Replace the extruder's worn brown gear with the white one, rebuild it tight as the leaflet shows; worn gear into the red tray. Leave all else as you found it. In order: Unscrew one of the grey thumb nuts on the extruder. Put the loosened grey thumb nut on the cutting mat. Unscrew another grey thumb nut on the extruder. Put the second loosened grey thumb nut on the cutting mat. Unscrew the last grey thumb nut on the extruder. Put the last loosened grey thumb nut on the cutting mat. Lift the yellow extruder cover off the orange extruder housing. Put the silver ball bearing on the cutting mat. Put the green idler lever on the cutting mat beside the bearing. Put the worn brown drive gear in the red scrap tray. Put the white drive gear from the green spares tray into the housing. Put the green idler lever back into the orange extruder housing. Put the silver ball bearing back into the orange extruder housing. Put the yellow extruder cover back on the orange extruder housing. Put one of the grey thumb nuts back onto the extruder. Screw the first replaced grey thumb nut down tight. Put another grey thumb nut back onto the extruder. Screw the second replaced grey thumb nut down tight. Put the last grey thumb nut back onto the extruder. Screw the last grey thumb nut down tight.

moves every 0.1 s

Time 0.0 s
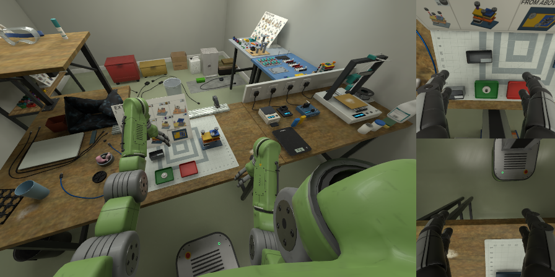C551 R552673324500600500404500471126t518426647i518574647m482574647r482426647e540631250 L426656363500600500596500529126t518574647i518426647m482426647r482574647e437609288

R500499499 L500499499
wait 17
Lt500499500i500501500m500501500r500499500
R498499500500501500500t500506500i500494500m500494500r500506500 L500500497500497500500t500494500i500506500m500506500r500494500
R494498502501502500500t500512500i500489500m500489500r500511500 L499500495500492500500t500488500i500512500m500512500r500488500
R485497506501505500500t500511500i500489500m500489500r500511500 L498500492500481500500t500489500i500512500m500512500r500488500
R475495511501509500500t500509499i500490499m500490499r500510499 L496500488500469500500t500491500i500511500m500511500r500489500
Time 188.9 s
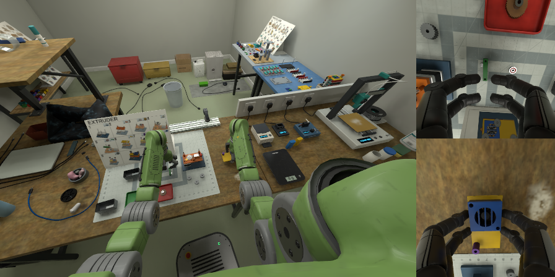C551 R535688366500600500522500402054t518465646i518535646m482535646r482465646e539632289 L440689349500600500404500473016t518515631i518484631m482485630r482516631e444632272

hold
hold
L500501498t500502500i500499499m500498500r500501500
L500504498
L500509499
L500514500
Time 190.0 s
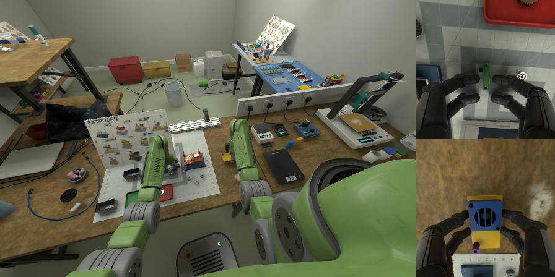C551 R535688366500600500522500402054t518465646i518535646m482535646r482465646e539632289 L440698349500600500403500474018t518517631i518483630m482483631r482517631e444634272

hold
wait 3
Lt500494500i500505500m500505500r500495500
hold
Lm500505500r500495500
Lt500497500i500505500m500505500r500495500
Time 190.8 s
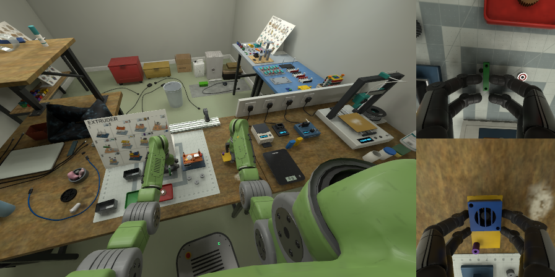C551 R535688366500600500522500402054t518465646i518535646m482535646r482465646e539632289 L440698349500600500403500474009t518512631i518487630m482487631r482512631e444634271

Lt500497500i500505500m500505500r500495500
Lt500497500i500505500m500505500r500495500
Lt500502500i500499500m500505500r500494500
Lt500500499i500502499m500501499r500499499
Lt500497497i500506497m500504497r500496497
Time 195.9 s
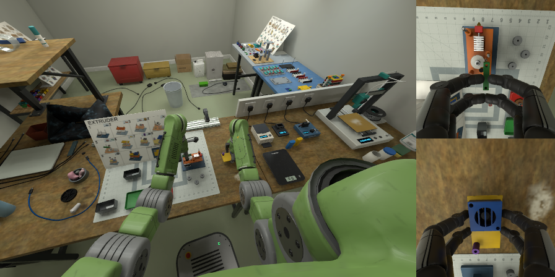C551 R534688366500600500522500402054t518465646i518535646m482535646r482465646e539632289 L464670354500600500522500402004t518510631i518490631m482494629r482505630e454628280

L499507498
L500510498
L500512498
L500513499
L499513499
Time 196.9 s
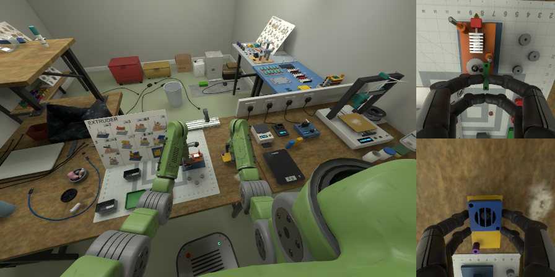C551 R534688366500600500522500402054t518465646i518535646m482535646r482465646e539632289 L464680354500600500522500402004t518510631i518490631m482494629r482505630e454630279

hold
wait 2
L499501499
L499503498
L499504498
L500504498
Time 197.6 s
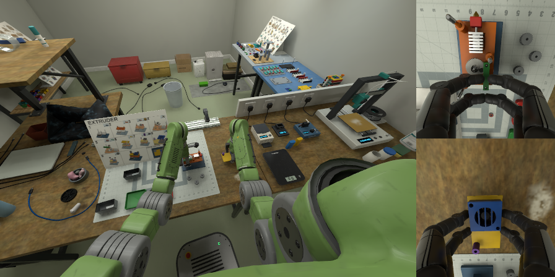C551 R534688366500600500522500402054t518465646i518535646m482535646r482465646e539632289 L464682354499600500522500402004t518510631i518490631m482494629r482505630e454631278

hold
hold
hold
Lt500496498i500507497m500505498r500495498
Lt500501500i500501500m500501500r500499500
Li500499500m500499500r500501500
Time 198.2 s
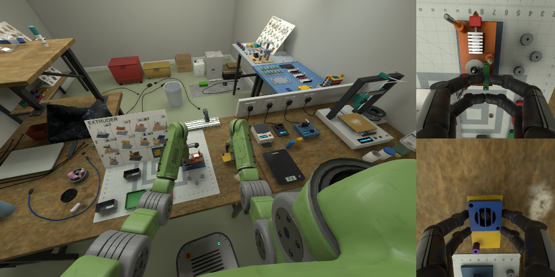C551 R534688366500600500522500402054t518465646i518535646m482535646r482465646e539632289 L464682354500600500522500402004t518511631i518490631m482494630r482506630e454631278

Lt500502500i500498500m500498500r500502500
L499497499t500503500i500497500m500498499r500502499
L499494499t500505500i500494500m500493500r500508500
L499488499i500496499
L499485498t500502500m500494501
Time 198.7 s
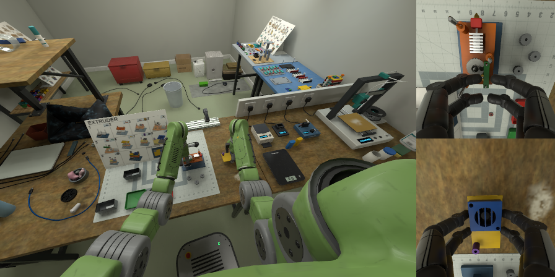C551 R534689366500600500522500402054t518465646i518535646m482535646r482465646e539632289 L464680354500600500522500402014t518516631i518485631m482488630r482512630e454630279

L499487499i500499500
L499491498
Lr500501500
hold
L500499499
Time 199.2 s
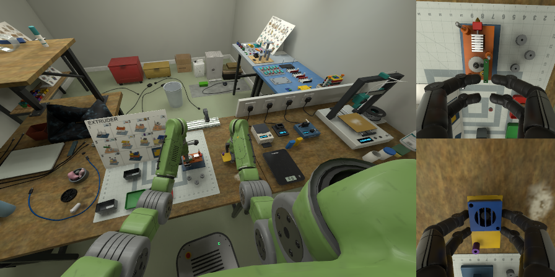C551 R534688366500600500522500402054t518465646i518535646m482535646r482465646e539632289 L464676354500600500522500402015t518516631i518485631m482485630r482515630e454630279

hold
hold
hold
L499495498
L499489498
L499480499
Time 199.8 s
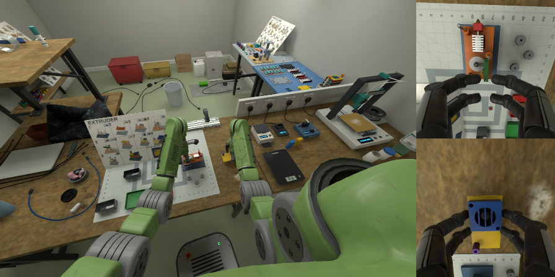C551 R534688366500600500522500402054t518465646i518535646m482535646r482465646e539632289 L464674354500600500522500402015t518516631i518485631m482485630r482515630e454629279

L498474499500502500500
L493478498500509500500
L488487497500518500500
L480495495500531500500
L473497495500542500500
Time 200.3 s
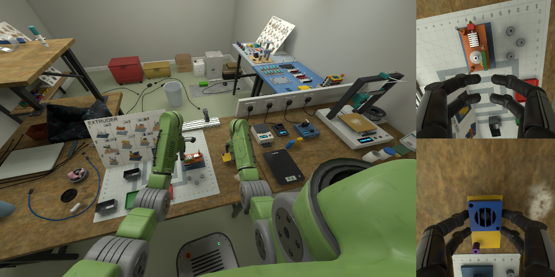C551 R534689366500600500522500402054t518465646i518535646m482535646r482465646e539632289 L459665354500600501496501400015t518516631i518485631m482485630r482515630e452626280

L469499494499549500500
L468500493499553500500
L470500492500554500500
L473500492500551500500e489492493
L478500492500543500500
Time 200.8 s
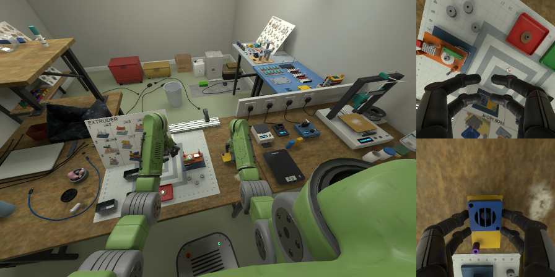C551 R535688366500600500522500402054t518465646i518535646m482535646r482465646e539632289 L444666351501600500418501443015t518516631i518485631m482485630r482515630e445624276

L482503492500533500500
L483511493500519501500
L482521493500509501500
L479533491
L476539489
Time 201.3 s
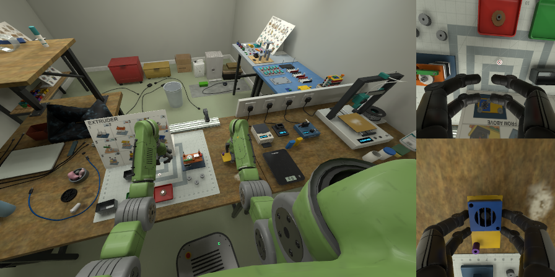C551 R534689366500600500522500402054t518465646i518535646m482535646r482465646e539632289 L434674348500600500404500474015t518516631i518485631m482485630r482515630e442627272

L476538489
L480532491
L487521494
L493510496
hold
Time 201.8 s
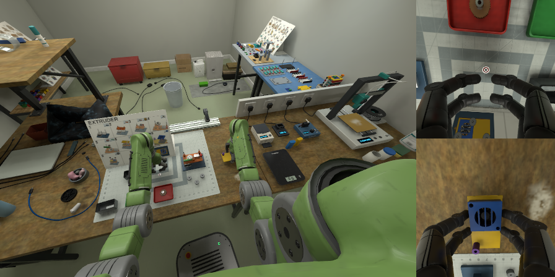C551 R535688366500600500522500402054t518465646i518535646m482535646r482465646e539632289 L426689344500600500404500473015t518516631i518485631m482485630r482515630e439632268

L500500498
L500499499
hold
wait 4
L501500499
hold
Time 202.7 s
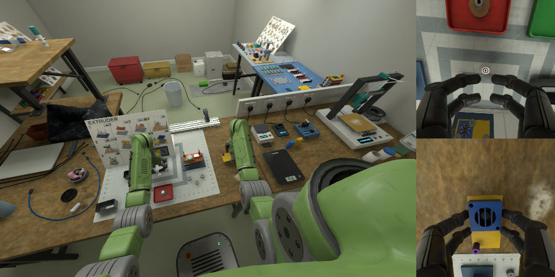C551 R535689366500600500522500402054t518465646i518535646m482535646r482465646e539632289 L426689344500600500404500473015t518516631i518485631m482485630r482515630e439633268

hold
hold
L500501499t500503500i500496500m500496500r500504500
L500504499
L500510499i500497500r500503500
L500515499
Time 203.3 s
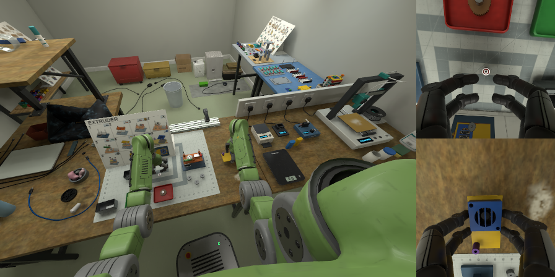C551 R535689366500600500522500402054t518465646i518535646m482535646r482465646e539632289 L426692344500600500404500473022t518519631i518481631m482481630r482519630e439633268

L500518499
L501517499
L501512499
L500506499
L500502499
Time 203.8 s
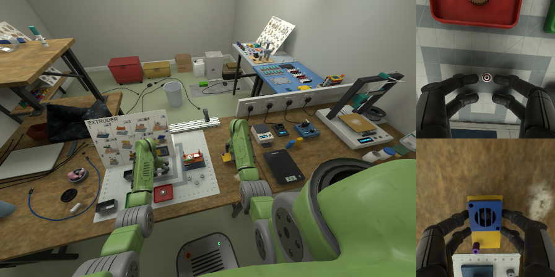C551 R535689366500600500522500402054t518465646i518535646m482535646r482465646e539632289 L426699344500600500404500473022t518519631i518481631m482481630r482519630e439634268

hold
hold
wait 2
Lt500493500i500505500m500505500r500495500
hold
Li500505500m500505500r500495500
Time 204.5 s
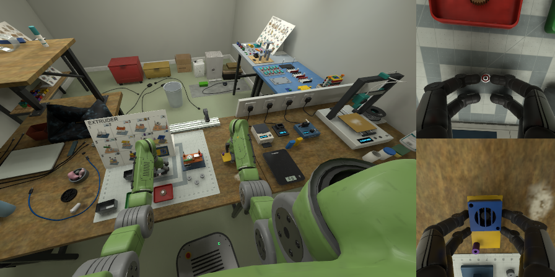C551 R535689366500600500522500402054t518465646i518535646m482535646r482465646e539632289 L426699344500600500404500473012t518513631i518485631m482485631r482515631e439635268

Lt500497500i500505500m500505500r500495500
Lt500502499i500501499m500505500r500495500
Li500500499m500505500r500495500
Lm500505500r500495500
Lt500501500m500505500r500495500
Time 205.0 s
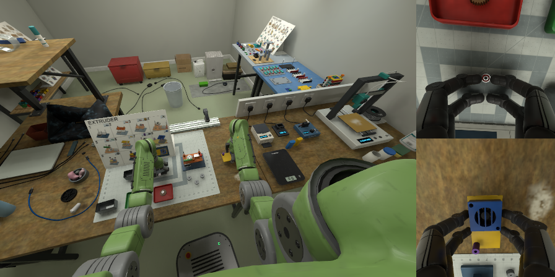C551 R535689366500600500522500402054t518465646i518535646m482535646r482465646e539632289 L426699344500600500404500473012t518514630i518486630m482492631r482508631e439635268

Lm500505500r500495500
Lt500498500i500503499m500502499r500498499
Lt500495498i500507497m500505496r500495496
Lt500495500i500504500m500503499r500497499
L500497498t500499500i500500501m500501499r500499499
L500494498t500498499i500504498m500504498r500496498
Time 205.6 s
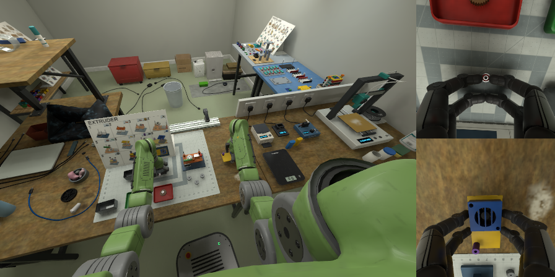C551 R535689366500600500522500402054t518465646i518535646m482535646r482465646e539632289 L426699344500600500404500473009t518512631i518487631m482493631r482506631e439635268

L499492499t500496498i500507496m500507496r500493496
L499492500t500496497i500508495m500508495r500492495
L500495499t500494497i500509495m500509495r500491495
hold
hold
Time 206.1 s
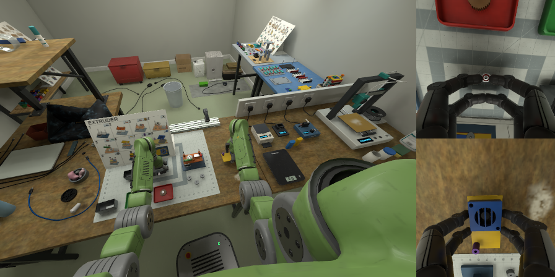C551 R535689366500600500522500402054t518465646i518535646m482535646r482465646e539632289 L426696344500600500404500473009t518512631i518487630m482494630r482506630e439634268

hold
L500494499
L500488499
L501483500
L504480501
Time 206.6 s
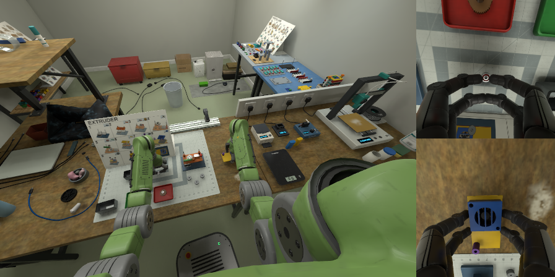C551 R535689366500600500522500402054t518465646i518535646m482535646r482465646e539632289 L426692345500600500404500473009t518512631i518487630m482494630r482506630e439633268

L511473504
L517465507
L521457510
L524454510
L523461509
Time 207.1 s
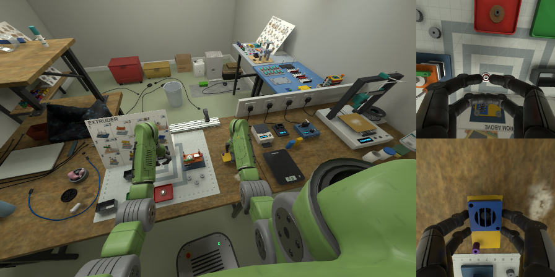C551 R535689366500600500522500402054t518465646i518535646m482535646r482465646e539632289 L435673349500600500404500473009t518512631i518487630m482494630r482506630e442627273

L521473509
L526487512
L533498515
L543505520
L550508523
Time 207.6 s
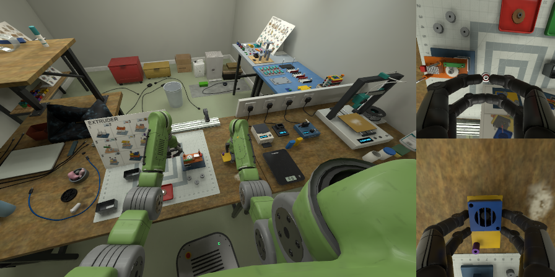C551 R535688366500600500522500402054t518465646i518535646m482535646r482465646e539632289 L451668357500600499404500473009t518512631i518487630m482494630r482506630e449621281

L549507522
L541506518
L526503510
R499498498 L513501504
L503500500
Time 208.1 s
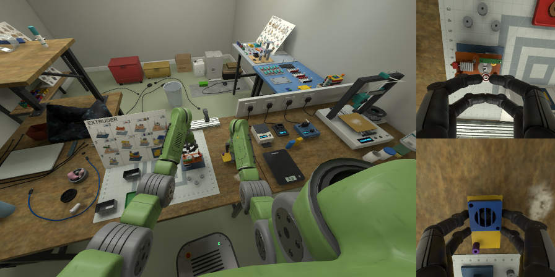C551 R534689366500600500522500402054t518465646i518535646m482535646r482465646e539632288 L469671364499600499404499473009t518512631i518487630m482494630r482506630e456617289

hold
hold
hold
hold
hold
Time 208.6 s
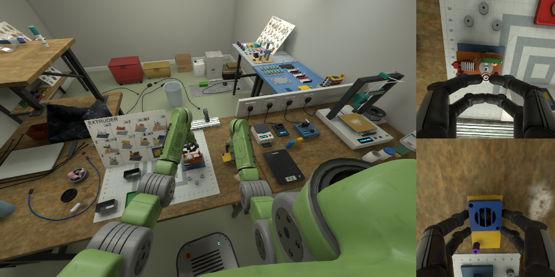C551 R534688366500600500522500402054t518465646i518535646m482535646r482465646e539632289 L469671365500600500404500473009t518512631i518487630m482494630r482506630e457617289

hold
hold
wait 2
L500501499
L500503499
L499507498
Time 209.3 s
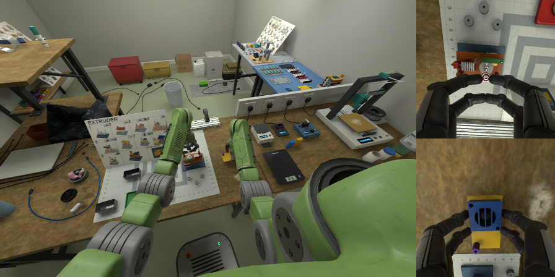C551 R534688366500600500522500402054t518465646i518535646m482535646r482465646e539632289 L469671365500600500404500473009t518512631i518487630m482494630r482506630e457617289

L499511498
L499513498
L499512499
L499512498
L499511499
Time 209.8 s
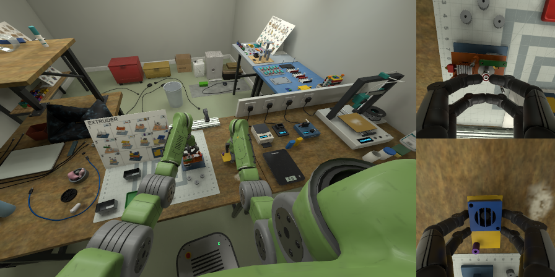C551 R534688366500600500522500402054t518465646i518535646m482535646r482465646e539632289 L469678365500600500404500473009t518512631i518487630m482494630r482506630e457619289

L499509498
L499504499
hold
hold
hold
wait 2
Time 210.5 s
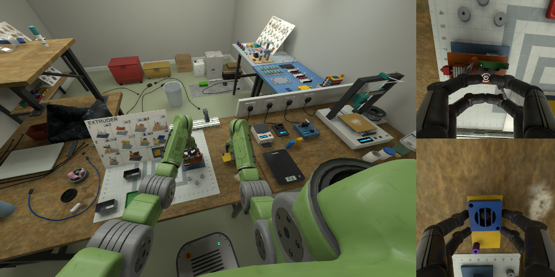C551 R534688366500600500522500402054t518465646i518535646m482535646r482465646e539632289 L469681365500600500404500473009t518512631i518487630m482494630r482506630e456619288

L500501498501500498500
L499503498501500496500
L499502498501500497500
L499501498
hold
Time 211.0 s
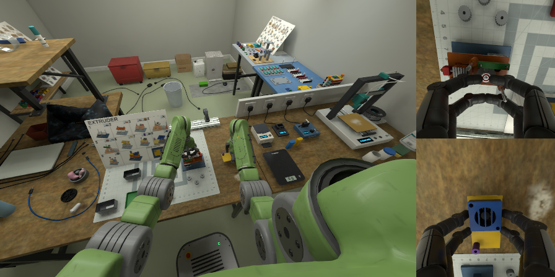C551 R534688366500600500522500402054t518465646i518535646m482535646r482465646e539632289 L469682365503600501404504473009t518512631i518487630m482494630r482506630e456621288

hold
Lt500497498i500504498m500505498r500495498
Lt500500501i500501500m500501500r500499500
Lt500501500i500499500m500499500r500501500
Lt500502501i500498500m500498500r500502500
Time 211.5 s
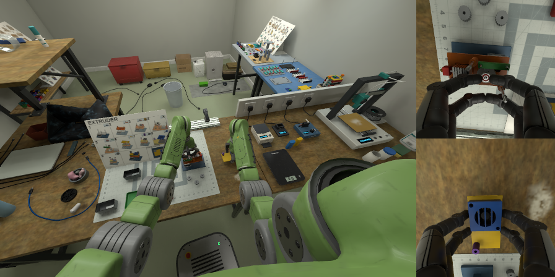C551 R534688366500600500522500402054t518465646i518535646m482535646r482465646e539632289 L469682365503600501404503473010t518513631i518487631m482493631r482507631e456621288

L500497498t500503500i500497500m500498499r500502499
L500493499t500504500i500497500m500497499r500503499
L499488499t500507500i500493500m500489500r500511500
L499485498t500504500i500495500
L499486498i500498500
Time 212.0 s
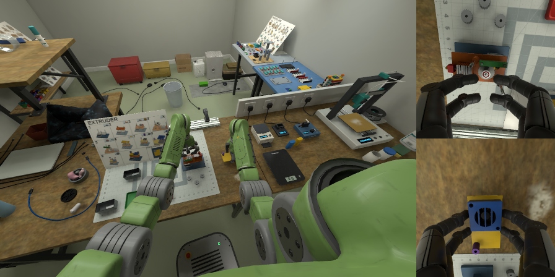C551 R534688366500600500522500402054t518465646i518535646m482535646r482465646e539632289 L469677365503600501404504473023t518519631i518480631m482483630r482517630e455620287

L500491499
L499495499
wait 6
L499499498
hold
hold
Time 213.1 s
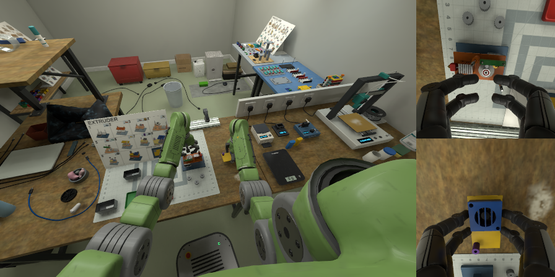C551 R534688366500600500522500402054t518465646i518535646m482535646r482465646e539632289 L469676365503600501404503473022t518519631i518481631m482481631r482519631e456620288

R497497499 L499495498
R494494499 L499490498
R488487499 L499481498
R481481498 L497475497
R476475498 L492478495
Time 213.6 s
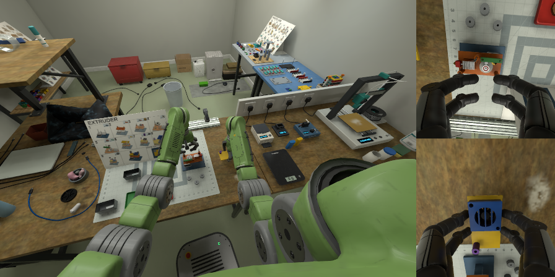C551 R529683366500600500522500402054t518465646i518535646m482535646r482465646e537631289 L468668364503600501404504473022t518519631i518481631m482481631r482519631e455618288

R473473498 L483486491
R472472499 L470493485
R471472499 L458497480
R471474498 L450499476
R470478497 L445499473
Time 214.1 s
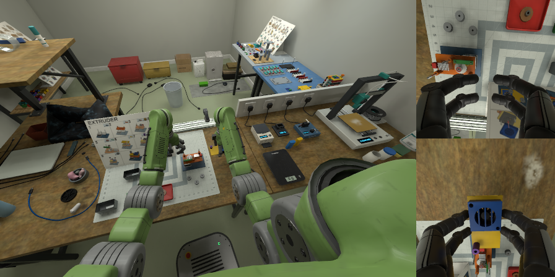C551 R514669366500600500522500402054t518465646i518535646m482535646r482465646e533625292 L449665356504600502404504473022t518519631i518481631m482481631r482519631e448622281

R468485496 L444499472e477503480
R464492495 L443499473e478500481
R459498493 L443499473
R455501492 L443499473
R454502492 L445500473
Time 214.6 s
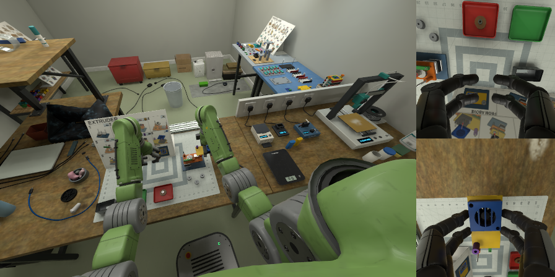C551 R493667364500600500522500402054t518465646i518535646m482535646r482465646e525623295 L420664343504600502404504473022t518519631i518481631m482481631r482519631e437623270

R454502492 L447500474
R460501492 L455499478
R468500494 L464499482
R480500496 L478499488
R490500497 L490499494
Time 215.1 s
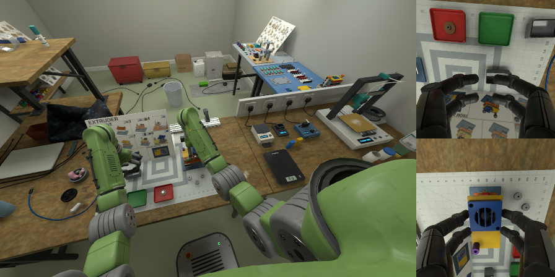C551 R477668361500600500522500402054t518465646i518535646m482535646r482465646e517622297 L401664334504600501404504473022t518519631i518481631m482481631r482519631e430623265

hold
L501499499
hold
hold
hold
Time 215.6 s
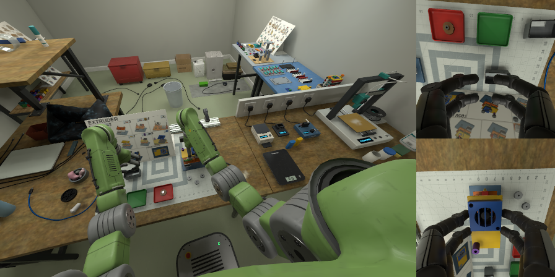C551 R476668361500600500522500402054t518465646i518535646m482535646r482465646e516622296 L401664334503600501404504473022t518519631i518481631m482481631r482519631e429623265

hold
hold
L502499499
R502499499 L503499500
hold
hold
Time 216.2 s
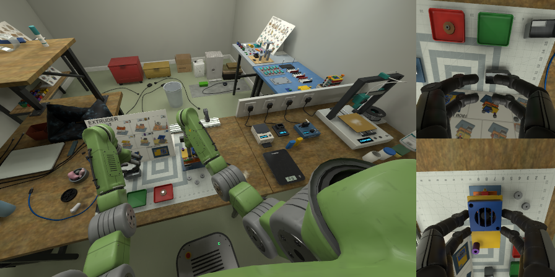C551 R476668361500600500522500402054t518465646i518535646m482535646r482465646e516622296 L401664334503600501404504473022t518519631i518481631m482481631r482519631e430623265

hold
Rt500511498i500483496m500483496r500517496
Rt500517496i500475493m500475493r500525493
Rt500518496i500474493m500474493r500526493
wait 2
R501502501500502500500
R501505501500503500500
R501506501
R501507499
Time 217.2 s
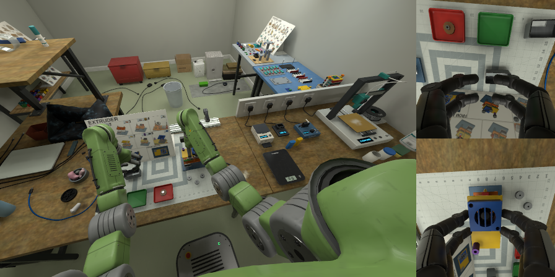C551 R476670362500600500519500402052t518466646i518534646m482534646r482466646e516623297 L401664334504600501404504473022t518519631i518481631m482481631r482519631e430623265

R501504499
hold
hold
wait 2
R501501498
R500501497
